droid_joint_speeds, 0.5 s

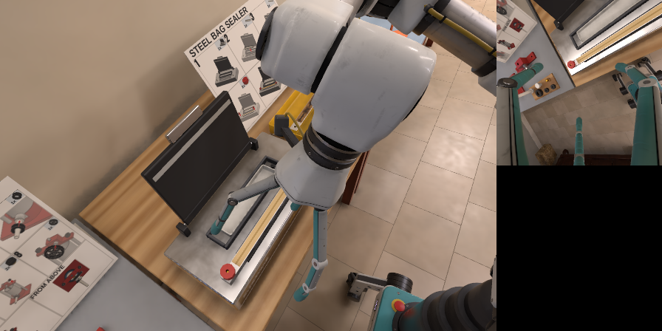R joints 118 14 -79 104 -82 86 70, 425 156 1097, 28 26 -92, -86 -35 -36, 163, tips 0 -88 200, 76 44 200, -77 44 200. Torso joints 274. Base. Camera 322 304 1532, 38 -48 -79, -87 -47 -13

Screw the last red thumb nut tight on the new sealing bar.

[0.00, -0.01, 0.00, 0.00, 0.00, 0.00, 0.00, 0.00, 0.000, -0.008, 0.000, 0.006, 0.004, -0.002, -0.005, 0.003, -0.002, 0.000, 0.000, 0.000, 0.000]
